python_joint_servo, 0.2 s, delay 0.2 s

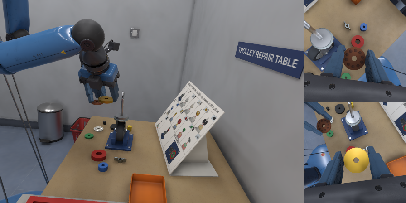R joints 14 -4 115 35 -101 111, 443 -179 281, 24 52 -82, 91 -42 0, 49. L joints -26 -7 106 22 -72 139, 412 -35 215, 24 -52 -82, -90 -43 0, 42. Torso joints 845. Base. Camera 421 -837 499, 24 91 -33, 97 -22 12
right.servo_j([0.250, -0.074, 2.011, 0.610, -1.770, 1.933])
right.gripper.move(0.049)
left.servo_j([-0.451, -0.129, 1.857, 0.388, -1.256, 2.434])
left.gripper.move(0.042)
torso.move(0.845)
base.move(0.000, 0.000, 0.000)

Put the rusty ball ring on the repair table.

right.servo_j([0.250, -0.074, 2.012, 0.611, -1.770, 1.933])
right.gripper.move(0.039)
left.servo_j([-0.462, -0.122, 1.555, 0.441, -0.979, 2.313])
left.gripper.move(0.033)
